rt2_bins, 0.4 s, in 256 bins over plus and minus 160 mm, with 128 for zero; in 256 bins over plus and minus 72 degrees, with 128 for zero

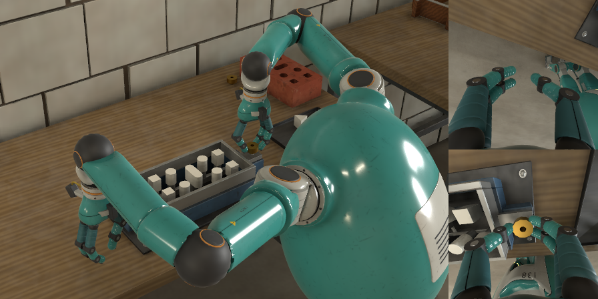R 318 -126 944, 0 -1 -100, -47 -89 0, 25, tips 0 -24 145, 12 17 146, -12 19 147. L 347 459 1030, -1 0 -100, -15 -99 0, 24, tips 0 21 146, 12 -20 146, -12 -20 147. Base. Camera -391 1312 2059, 39 -72 -58, -87 -49 2

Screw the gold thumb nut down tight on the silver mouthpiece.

0 128 128 128 129 128 47 236 128 128 128 128 128 128 128 128 128 128 128 128 128 128 128 207 128 128 128 128 128 128 128 128 128 128 128 128
